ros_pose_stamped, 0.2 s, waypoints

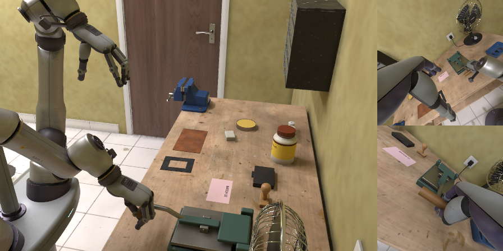R 457 -73 945, 3 0 -100, 100 -4 3, 0, tips 18 54 132, 23 62 138, 5 54 135, -12 54 134. L 308 90 1292, 0 0 -100, -100 8 0, 106, tips 17 12 136, 28 -115 137, 5 -116 138, -18 -116 134. Camera 728 -776 1635, -17 87 -47, 98 19 1
right_pose: {position: {x: 0.4568, y: -0.0726, z: 0.9452}, orientation: {x: 0.721, y: 0.693, z: 0.009, w: 0.010}}
right_gripper: {position: 0.0000}
right_thumb: {thumb_x: 0.0181, thumb_y: 0.0540, thumb_z: 0.1320}
right_index: {index_x: 0.0234, index_y: 0.0621, index_z: 0.1383}
right_middle: {middle_x: 0.0055, middle_y: 0.0542, middle_z: 0.1350}
right_ring: {ring_x: -0.0120, ring_y: 0.0543, ring_z: 0.1341}
left_pose: {position: {x: 0.3084, y: 0.0905, z: 1.2916}, orientation: {x: 0.680, y: -0.733, z: 0.000, w: 0.000}}
left_gripper: {position: 0.1056}
left_thumb: {thumb_x: 0.0165, thumb_y: 0.0121, thumb_z: 0.1358}
left_index: {index_x: 0.0284, index_y: -0.1149, index_z: 0.1373}
left_middle: {middle_x: 0.0055, middle_y: -0.1156, middle_z: 0.1378}
left_ring: {ring_x: -0.0176, ring_y: -0.1160, ring_z: 0.1338}

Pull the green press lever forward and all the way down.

right_pose: {position: {x: 0.4525, y: -0.0712, z: 0.9389}, orientation: {x: 0.717, y: 0.696, z: 0.016, w: 0.015}}
right_thumb: {thumb_x: 0.0216, thumb_y: 0.0786, thumb_z: 0.1174}
right_index: {index_x: 0.0214, index_y: 0.0341, index_z: 0.1253}
right_middle: {middle_x: 0.0055, middle_y: 0.0497, middle_z: 0.1324}
right_ring: {ring_x: -0.0121, ring_y: 0.0542, ring_z: 0.1341}
left_pose: {position: {x: 0.3078, y: 0.0905, z: 1.2918}, orientation: {x: 0.680, y: -0.733, z: 0.000, w: 0.000}}
